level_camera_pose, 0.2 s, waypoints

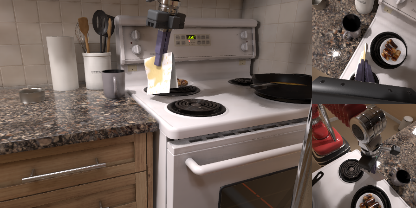R 11 86 802, -17 97 18, 75 0 67, 2. Camera 1138, 0 29 96, 100 0 0
R503521450483597518575500567002

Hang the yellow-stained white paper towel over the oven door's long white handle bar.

R514521450479596517562500579001
